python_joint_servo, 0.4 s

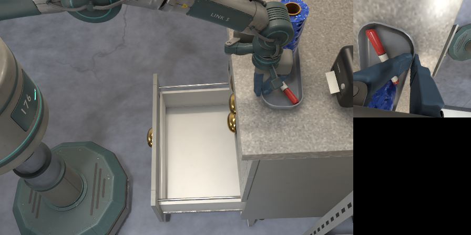R joints -3 79 41 0 58 -81, 787 33 885, 2 0 -100, -99 11 -1, 2. Torso joints 330. Camera 618 -501 1721, -6 48 -87, 100 -2 -8
arm.servo_j([-0.044, 1.382, 0.721, -0.001, 1.019, -1.417])
arm.gripper.move(0.002)
torso.move(0.330)

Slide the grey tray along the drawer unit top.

arm.servo_j([-0.081, 1.263, 0.981, -0.013, 0.871, -1.096])
arm.gripper.move(0.000)
